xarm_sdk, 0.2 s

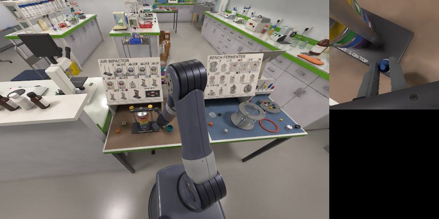R 462 158 56, 32 28 -91, 67 -74 0, 18. Base. Head -6 49. Camera 18 146 751, 65 -7 -75, -11 -99 0
arm.set_servo_cartesian([462.1, 158.0, 55.9, -180.0, -25.2, 41.9])
arm.set_gripper_position(143)
base.move(0.0, 0.0, 0.0)
head.move(-6.1, 49.0)

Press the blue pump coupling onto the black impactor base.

arm.set_servo_cartesian([461.9, 157.9, 46.5, -179.9, -25.1, 42.0])
arm.set_gripper_position(81)
base.move(0.0, 0.1, 0.0)
